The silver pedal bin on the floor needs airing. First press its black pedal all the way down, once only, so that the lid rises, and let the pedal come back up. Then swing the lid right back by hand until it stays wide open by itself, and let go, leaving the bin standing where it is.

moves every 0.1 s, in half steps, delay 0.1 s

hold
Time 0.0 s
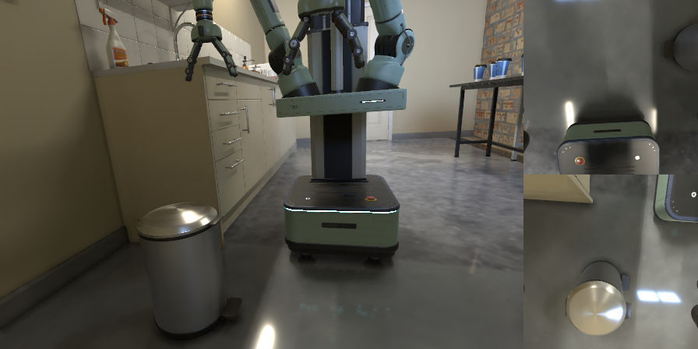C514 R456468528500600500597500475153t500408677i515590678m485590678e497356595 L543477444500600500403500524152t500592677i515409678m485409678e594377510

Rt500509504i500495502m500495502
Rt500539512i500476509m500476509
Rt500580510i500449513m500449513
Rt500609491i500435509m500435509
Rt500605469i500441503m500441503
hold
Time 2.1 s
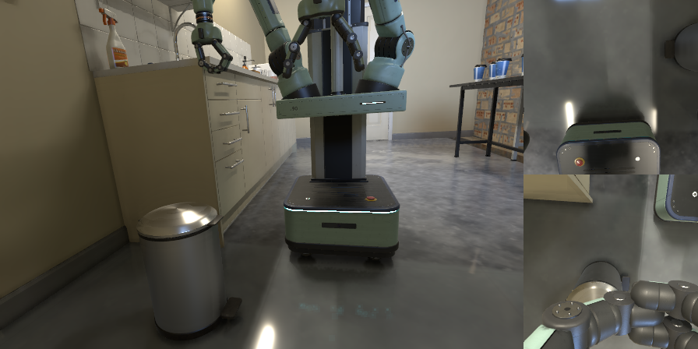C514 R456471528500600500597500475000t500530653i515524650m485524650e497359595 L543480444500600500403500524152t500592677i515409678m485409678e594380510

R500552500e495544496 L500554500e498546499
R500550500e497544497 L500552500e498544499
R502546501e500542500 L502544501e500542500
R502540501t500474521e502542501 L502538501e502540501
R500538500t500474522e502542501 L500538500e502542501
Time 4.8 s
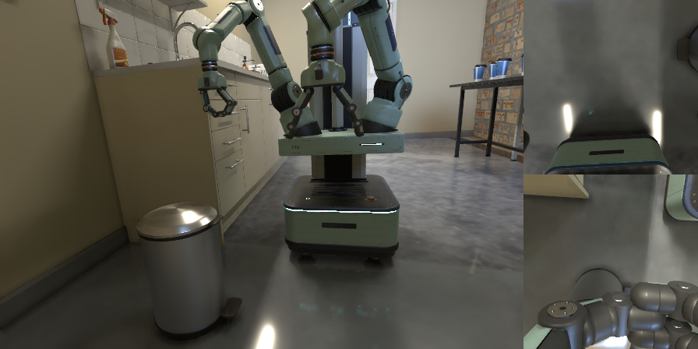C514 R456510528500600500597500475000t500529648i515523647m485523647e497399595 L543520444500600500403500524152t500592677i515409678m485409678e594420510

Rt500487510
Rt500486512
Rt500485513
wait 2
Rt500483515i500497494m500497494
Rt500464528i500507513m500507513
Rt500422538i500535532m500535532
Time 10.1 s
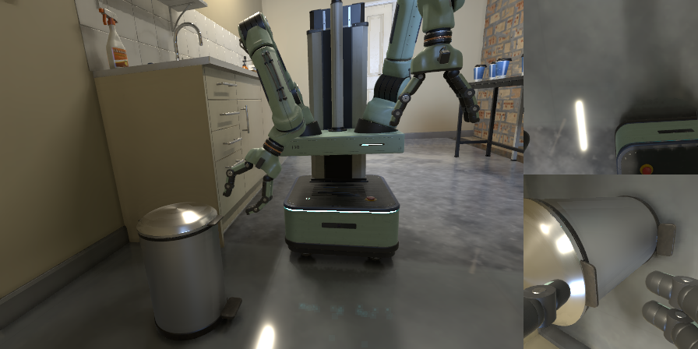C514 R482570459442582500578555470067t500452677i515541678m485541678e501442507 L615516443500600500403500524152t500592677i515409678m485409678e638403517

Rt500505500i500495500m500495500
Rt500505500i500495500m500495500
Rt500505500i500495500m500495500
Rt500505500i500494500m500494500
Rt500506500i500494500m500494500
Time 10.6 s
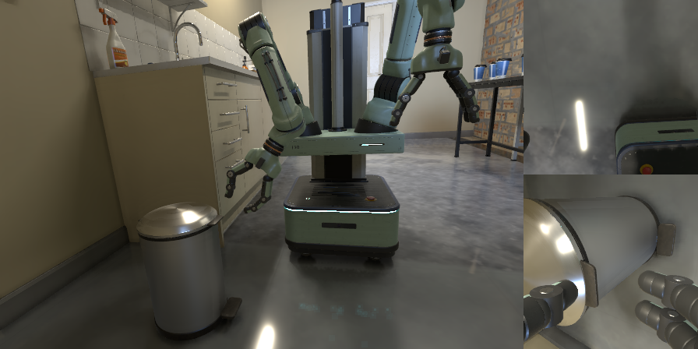C514 R482570459442582500578555470053t500459677i515534678m485534678e501442507 L615516443500600500403500524152t500592677i515409678m485409678e638403517

Rt500506500i500494500m500494500
Rt500506500i500494500m500494500
Rt500506500i500494500m500494500
Rt500506500i500494500m500494500
Rt500506500i500494500m500494500
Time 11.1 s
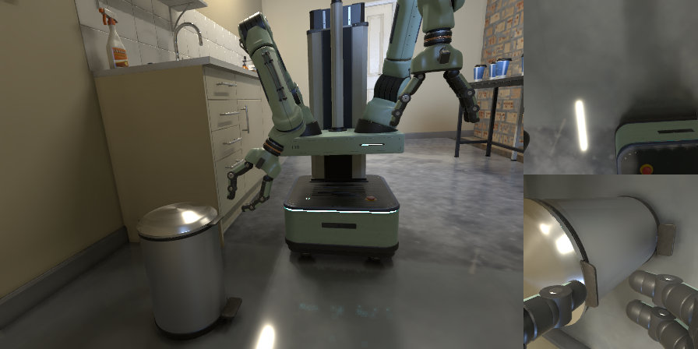C514 R482570459442582500578555470035t500468677i515525678m485525678e501442507 L615516443500600500403500524152t500592677i515409678m485409678e638403517

Rt500506500i500494500m500494500
Rt500506500i500494500m500494500
Rt500506500i500494500m500494500
Rt500506500i500494500m500494500
Rt500506500
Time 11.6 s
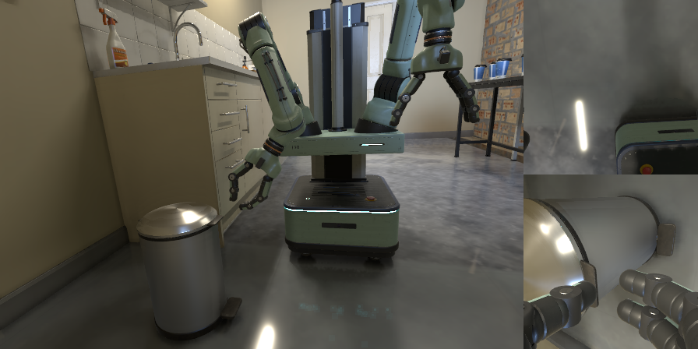C514 R482570459442582500578555470018t500477677i515516678m485516678e501442507 L615516443500600500403500524152t500592677i515409678m485409678e638403517

Rt500506500
Rt500506500
R500504500t500502499i500498499m500498499
R498518499t500505498i500495498m500495498
R498536496t500502500i500499500m500499500e496530483
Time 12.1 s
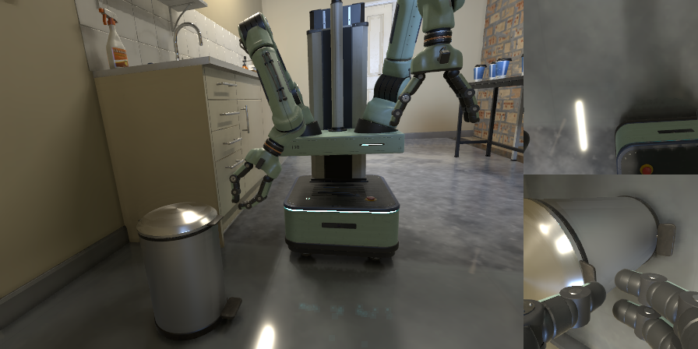C514 R482571459442582500578555470006t500484677i515512678m485512678e501442507 L615516443500600500403500524152t500592677i515409678m485409678e638403517

R499552494502500501500i500501500m500501500
R499564494503500500500i500502501
R498576493503500500500
R495584493503500500500
R494586495503500500500
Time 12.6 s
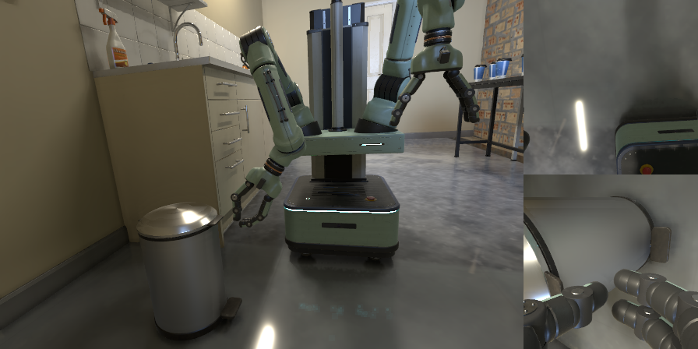C514 R481587457442582502578556471004t500486677i515512678m485512678e502454501 L615516443500600499403500524152t500592677i515409678m485409678e638403517

R493582496503500500500e496574476
R494582495
R492584494503498500500
R488582495
R485582496
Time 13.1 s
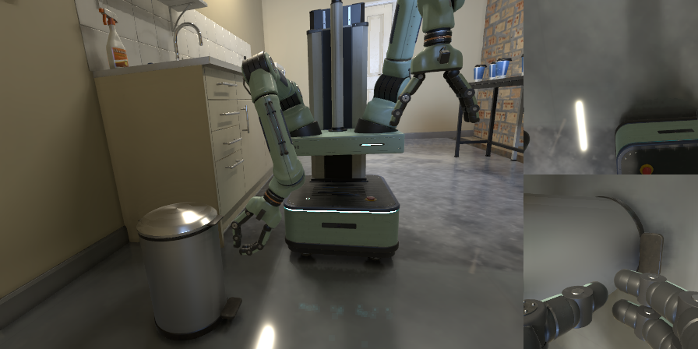C514 R479609456442581505578557473004t500486677i515512678m485512678e502474494 L615516443500600499403500524152t500592677i515409678m485409678e638403517

R484582497500500500500
R481584497503500500500e493582496
R480582496
R478580495501498498500
R481574497
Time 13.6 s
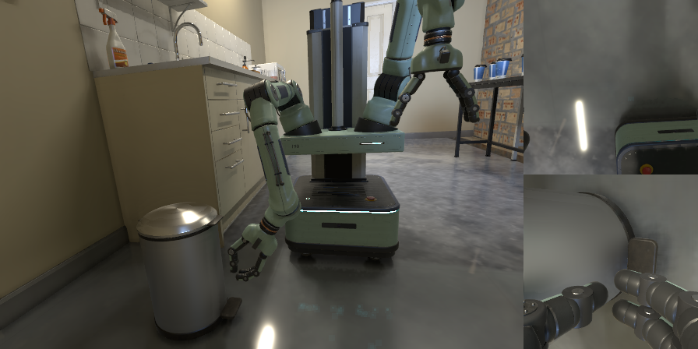C514 R474631455442581507577558474004t500486677i515512678m485512678e502495492 L615516443500600500403500524152t500592677i515409678m485409678e638402517

R482562500
R484552500500500500500
R490538500
R496520499
hold
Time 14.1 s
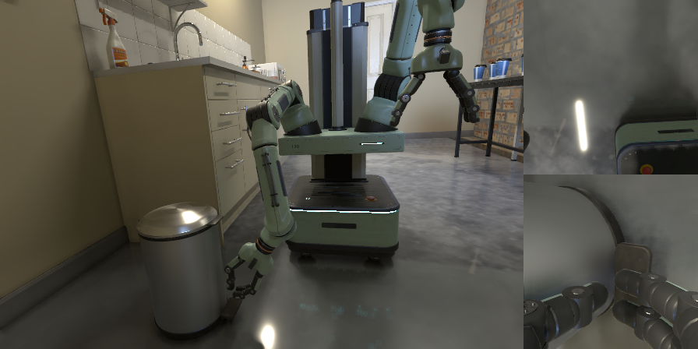C514 R470645455442581508578558475004t500486677i515512678m485512678e502512494 L615516443500600500403500524152t500592677i515409678m485409678e638402517

hold
R497510500502500504500
R494518498504500508500
R494526498505500509500
R494524498504500511500
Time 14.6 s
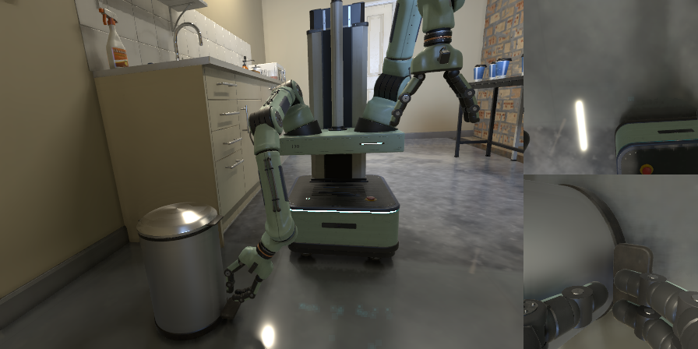C514 R469648455439579509576561476004t500486677i515512678m485512678e505516494 L615516443500600500403500524152t500592677i515409678m485409678e638402517

R496524499504500508500
R496520499502500507500
R497516497
R501516498
R501514498
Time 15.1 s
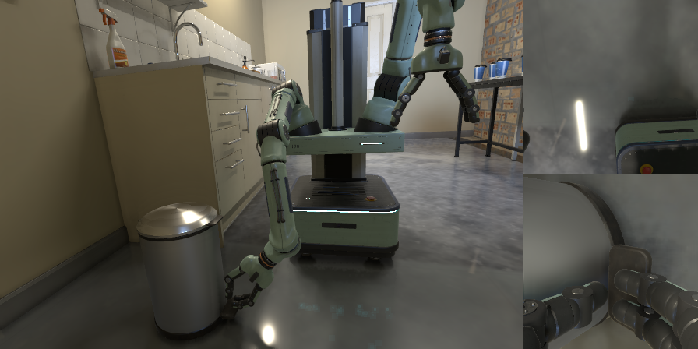C514 R468653454435575511572565477004t500486677i515512678m485512678e510527496 L615516443500600500403500524152t500592677i515409678m485409678e638402517

R500512500
R500510500
R500512500
R500514500i500503501
R499514502i500506502m500502501
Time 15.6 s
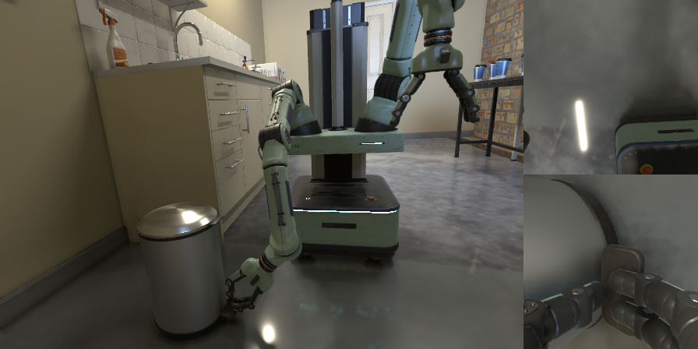C514 R468656454435575511572565477000t500486677i515507676m485510677e511531498 L615516443500600500403500524152t500592677i515409678m485409678e638402517

Ri500508503m500504502
R497512503i500511504m500505503
Ri500512505m500506504
Ri500513505m500507504
Ri500515505m500508503
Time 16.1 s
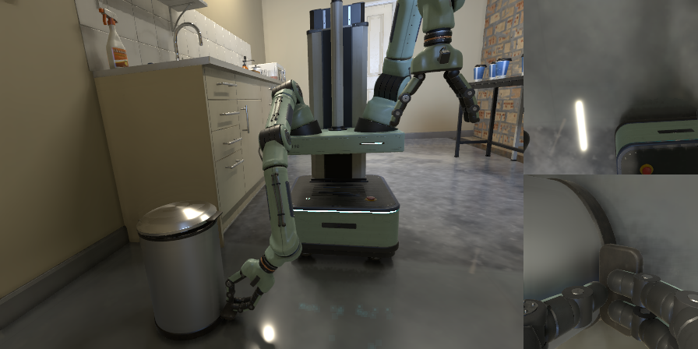C514 R469656454435576511572565477000t500486677i515506676m485509677e511532498 L615516443500600500403500524152t500592677i515409678m485409678e638402517

Ri500515505m500508503
Ri500516505m500509503
Ri500516505
Ri500517506m500509503
hold
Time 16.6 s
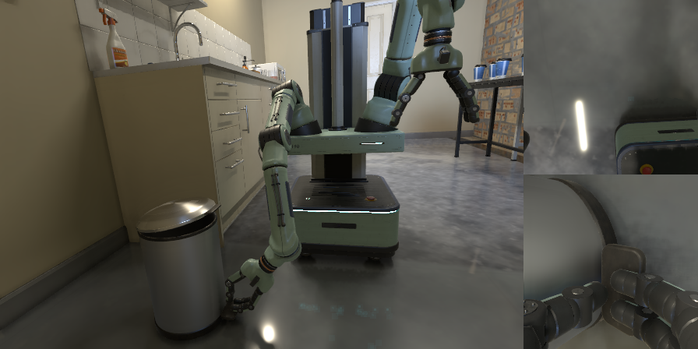C514 R468656454435575511572565477002t500486677i515509677m485511678e511532498 L615516443500600500403500525152t500592677i515409678m485409678e638402517

Ri500517505
R500510503i500517505m500508502
R500514503i500518505
R500518503
R500520503i500518505e499522507
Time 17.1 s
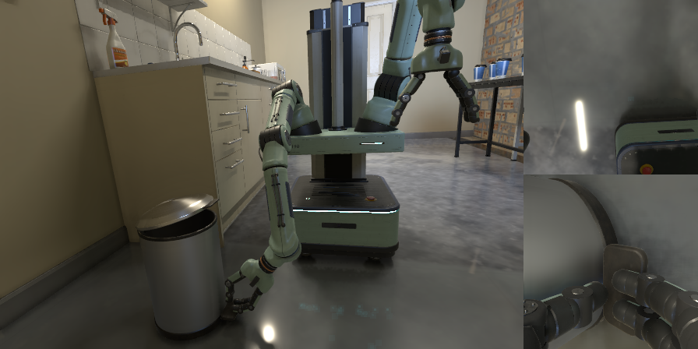C514 R468657454435575511572566477003t500486677i515510677m485513678e511533498 L615516443500600500403500524152t500592677i515409678m485409678e638402517

R500522503i500519505
R502522504
R502520504i500520506
R502520504i500521506
R502520504
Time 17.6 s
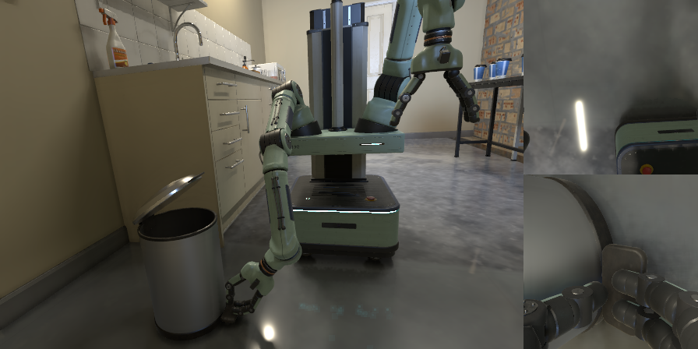C514 R468659454435575511572566477003t500486677i515510677m485512678e512536499 L615516443500600499403500524152t500592677i515409678m485409678e638403517

Ri500521506
R503514503
Ri500521506
hold
hold
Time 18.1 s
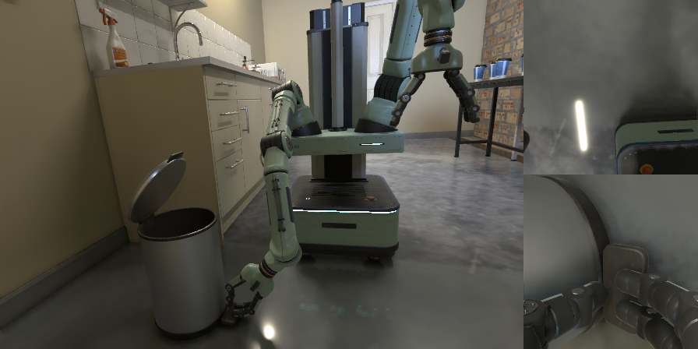C514 R468660454435575511572566477007t500486677i515513678m485516679e512538500 L615516443500600500403500524152t500592677i515409678m485409678e638403517

Rm500503501
Rm500501501
Ri500516505m500499500
Ri500515504m500496499
Ri500514504m500495498
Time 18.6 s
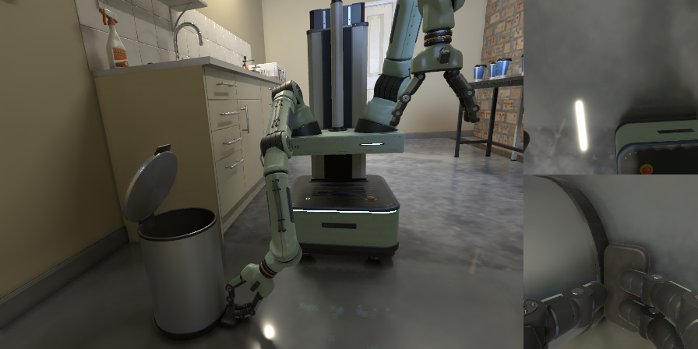C514 R468661454435575511572566477009t500486677i515517680m485518680e512538500 L615516443500600500403500524152t500592677i515409678m485409678e638403517

Ri500512503
Ri500511503m500497499
Ri500510503
Ri500509503
Ri500508502
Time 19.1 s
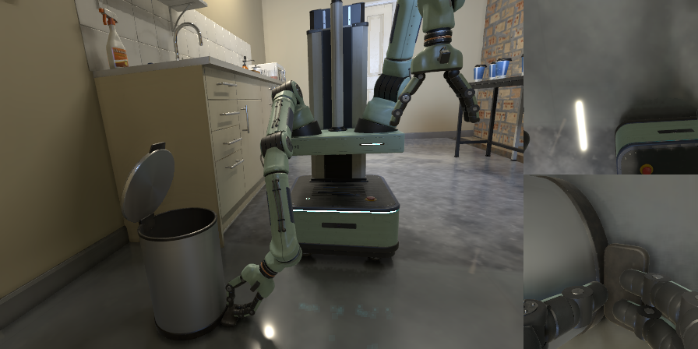C514 R468661454435575511572566477007t500486677i515517680m485513678e512538500 L615516443500600500403500524152t500592677i515409678m485409678e638403517

R500508503i500507502
R500510503i500506501
R500512503i500505501
R500512503
Ri500506502
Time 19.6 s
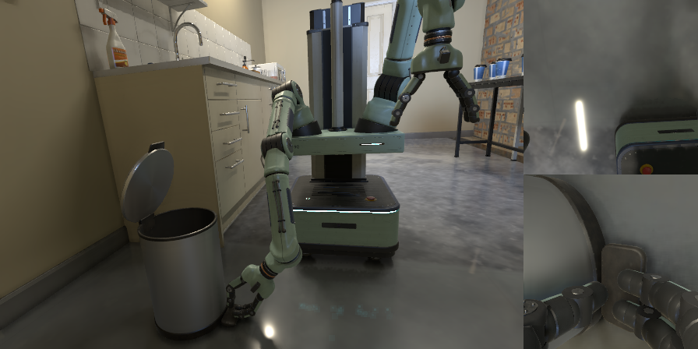C514 R468662454435575511572565477005t500486677i515514678m485512678e513539501 L615516443500600500403500524152t500592677i515409678m485409678e638403517

R497508503i500506503
R497508503
hold
Ri500507503
hold
R497510503
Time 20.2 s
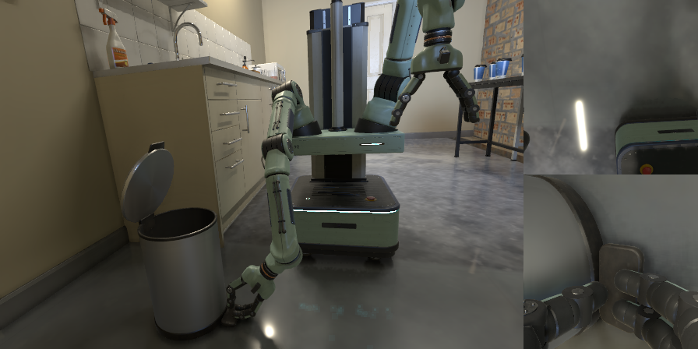C514 R469662454435576511572565477004t500486677i515512678m485512678e513541501 L615516443500600500403500524152t500592677i515409678m485409678e638403517

R497512503
R496512505
R496512505i500510504
R496512505
Ri500512505m500501500
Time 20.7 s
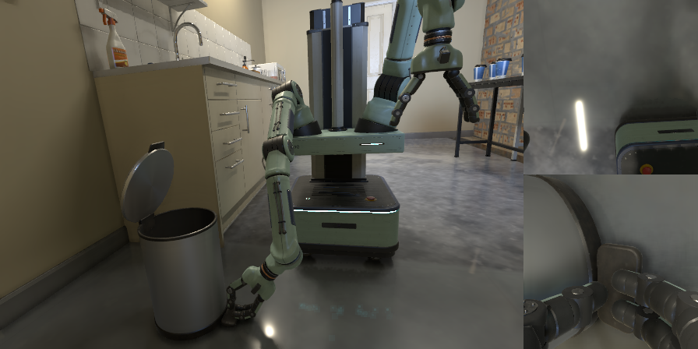C514 R469663453435576511572565477002t500486677i515510677m485511678e514542502 L615516443500600500403500524152t500592677i515409678m485409678e638403517

hold
Ri500513506m500502501
Ri500514506
R496506505m500502501
R495498506i500515505m500502501
R496492505i500515505
R499488504i500514504m500500499
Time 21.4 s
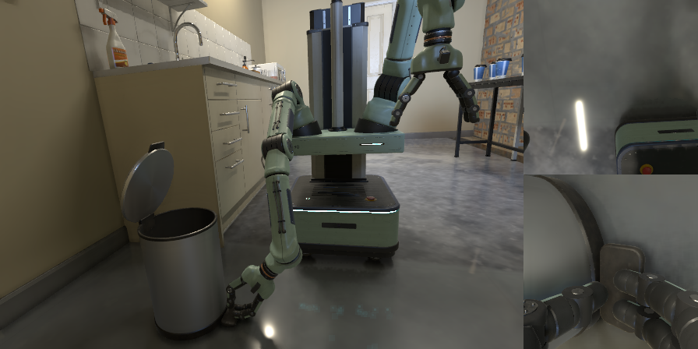C514 R468662454435575511572565477005t500486677i515513679m485513678e513540501 L615516443500600500403500524152t500592677i515409678m485409678e638403517

R502486504m500499500
R500484503i500507502
R499484502i500502500 L500500500
R500482500i500498499
R500482500i500496498
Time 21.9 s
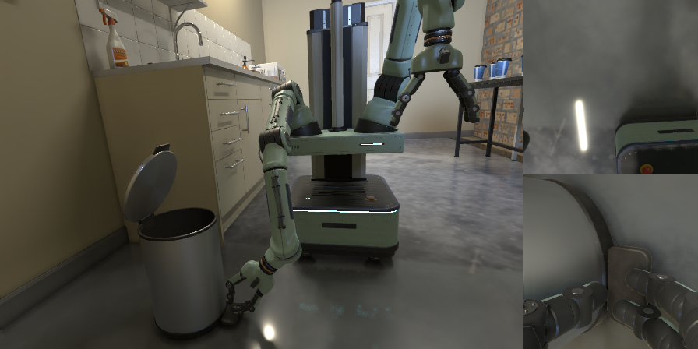C514 R468658454435575511572565477010t500486677i515523682m485512679e511534499 L615516443500600500403500524152t500592677i515409678m485409678e638403517

R499484502i500495498
R497484500i500494498
R500482500i500494498
R501478498
R503476500i500497499
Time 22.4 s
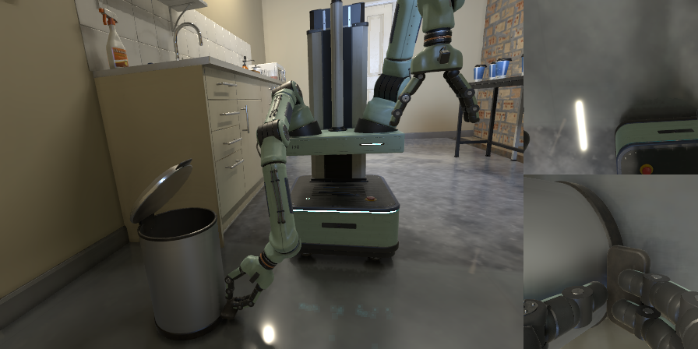C514 R468653454435575511572565477006t500486677i515515679m485512679e510528496 L615516443500600500403500524152t500592677i515409678m485409678e638403517

R504474501
R507472498
R507478498
hold
hold
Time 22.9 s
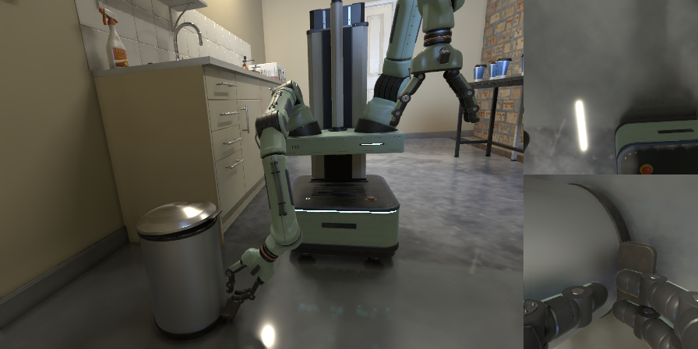C514 R470647454435575511572565477005t500486677i515513678m485512679e509520494 L615516443500600500403500524152t500592677i515409678m485409678e638403517

hold
R501488498502500504500t500498500i500502500m500503500
R504476498504500508500t500494500i500505500m500506500
R508464496505500512500t500491500i500508500m500509500e520490491
R509456495507500516500t500492500i500508500m500509500
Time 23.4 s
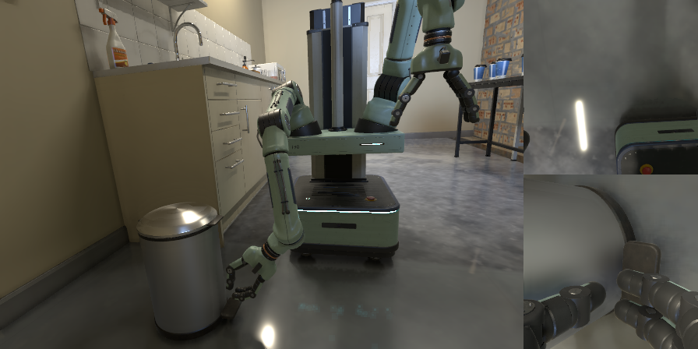C514 R470644454432573512569568478011t500482677i515516678m485516678e511519493 L615516443500600500403500524152t500592677i515409678m485409678e638403517

R514446496507500519500
R515440497508500522500
R514438499508500522500
R514438499508500522500
R514436496509500523500
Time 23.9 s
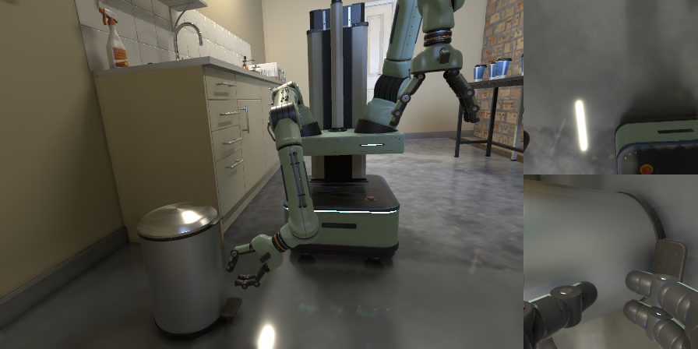C514 R473629453421559516557581483025t500476677i515523678m485523679e521514490 L615516443500600500403500524152t500592677i515409678m485409678e638403517

R513438497511500522500
R508438496508500522500
R503438497508500522500e531494500
R501440498508502522500
R500440500508502522500
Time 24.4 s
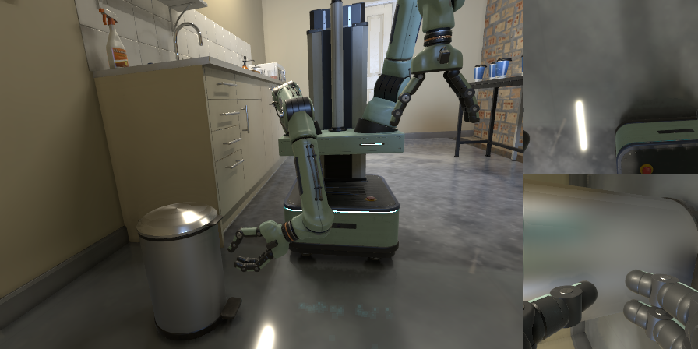C514 R475612452411542519540591489025t500476677i515523678m485523679e531510489 L615516443500600500403500524152t500592677i515409678m485409678e638403517

R498440499506502524500
R496436499506502524500
R494436498505504522500
R494438498506504521500
R493442499506502521500
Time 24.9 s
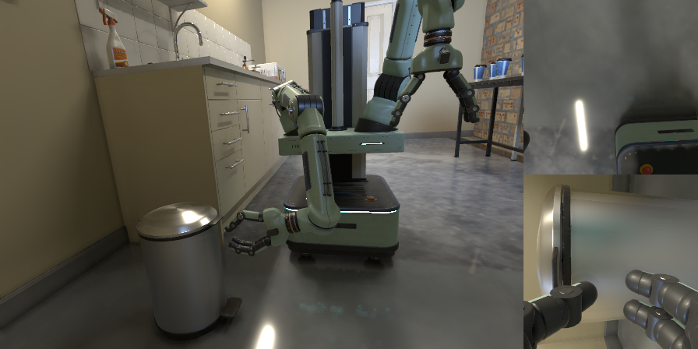C514 R474595452405523523522597494025t500476677i515523678m485523679e539508489 L615516443500600500403500524152t500592677i515409678m485409678e638402517

R492450501505502519500
R494460501504502517500
R497470500504502511500
R499482502
R499492502500500503500
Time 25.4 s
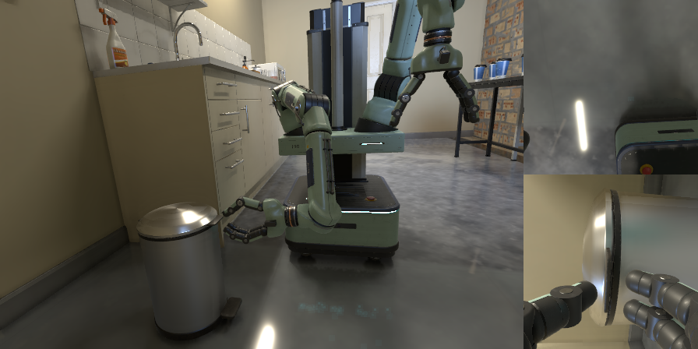C514 R473584452404509525509600497025t500476677i515523678m485523679e543507490 L615516443500600500403500524152t500592677i515409678m485409678e638402517

R500500500
hold
hold
R486500504t500504500i500496500m500495500
R474502507t500506498i500495498m500495498
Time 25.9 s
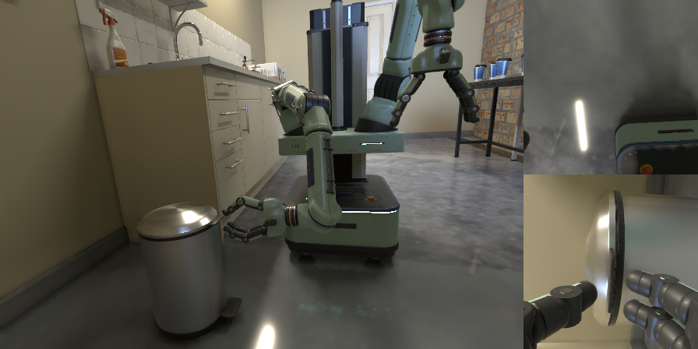C514 R473583452403509525508600497025t500476677i515523678m485523679e544507490 L615516443500600500403500524152t500592677i515409678m485409678e638402517

R470502509t500502500i500498500m500498500e475494495
R475502508t500503499i500498499m500498499
R478502508t500509497i500493498m500493498
R482500503t500500501i500499500m500499500
R487500503t500502500i500498500m500498500
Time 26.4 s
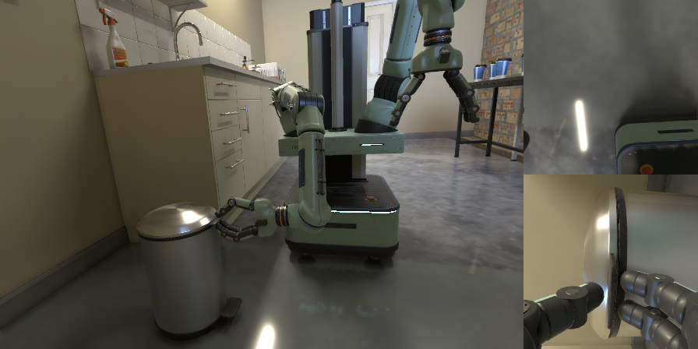C514 R466584454403509525508600497010t500484675i515516677m485516677e539506489 L615516443500600500403500524152t500592677i515409678m485409678e638403517

R493500502t500495502i500503502m500503502
R496500502i500502501m500502501
hold
hold
hold
R501492498
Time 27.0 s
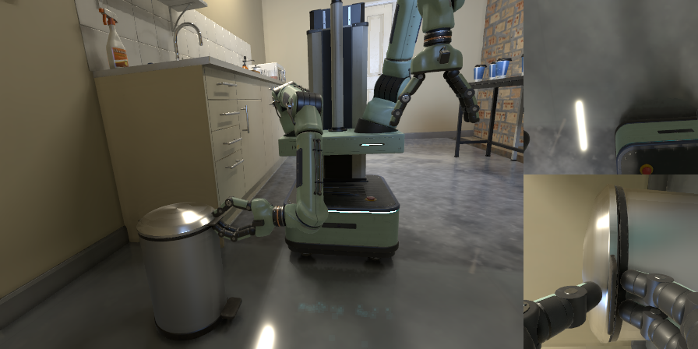C514 R464584454403509525508600497016t500480677i515518678m485518678e538506489 L615516443500600500403500524152t500592677i515409678m485409678e638403517

R503484500500500497500
R500474500499500494500
R497464500498500490500
R494452501496500489500
R490446502496500486500
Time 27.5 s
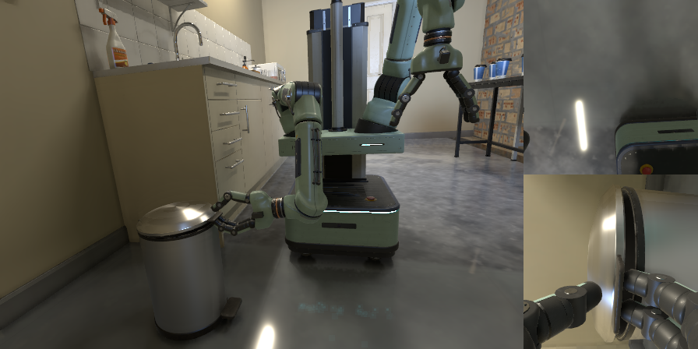C514 R464578454404514524513599496017t500480677i515519678m485519678e537498488 L615517443500600500403500524152t500592677i515409678m485409678e638403517

R486442504496500483500
R483438504495502481500m500499499
R481434505495502481500e455400517
R478434505495502481500i500498499m500498499
R476436506495500481500
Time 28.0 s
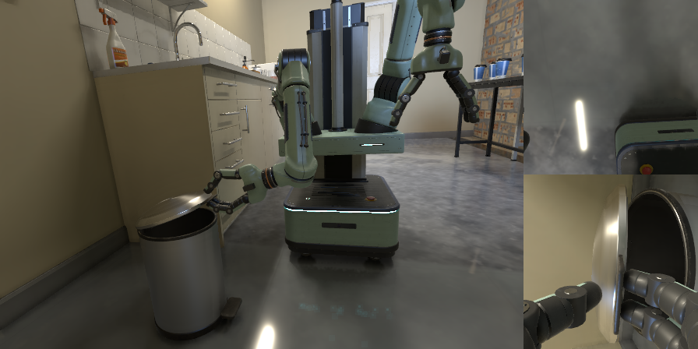C514 R460563455407530523529596493017t500480677i515519678m485519678e530472490 L615517443500600500403500524152t500592677i515409678m485409678e638403517

R474438507496500483500m500498500
R470438509496500483500
R467440509494500482500
R463442511494498482500
R460446511494498482500i500499500
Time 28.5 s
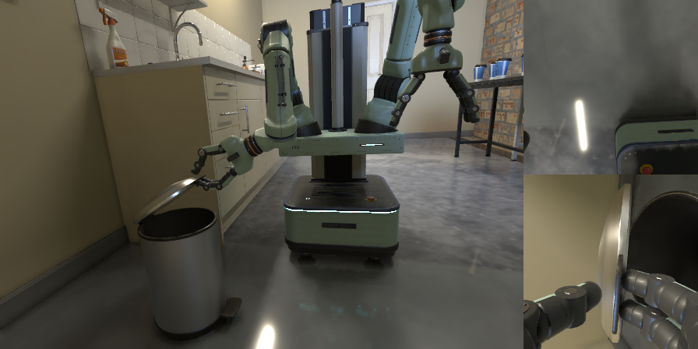C514 R453547457413545521544589488016t500480677i515519678m485519678e518450499 L615516443500600500403500524152t500592677i515409678m485409678e638403517

R457448511494498482500
R456450513494496482500
R457454514493496484500e444446555
R463460513493498484500
R478476508
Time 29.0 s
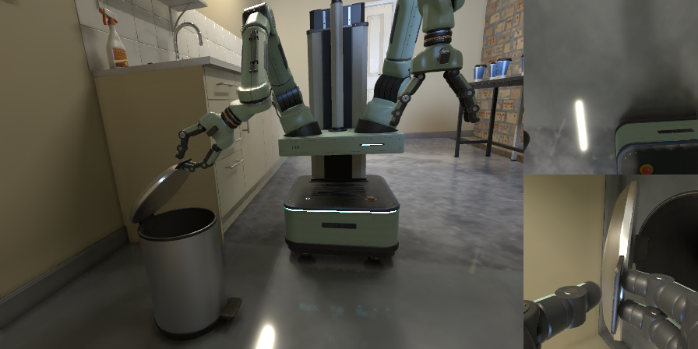C514 R442534460421559515558580485016t500480677i515519678m485518678e505433512 L615516443500600500403500524152t500592677i515409678m485409678e638403517

R493492502
hold
Rm500501500
Ri500501500
R490492502498498496500i500501500
R472478508495498491500
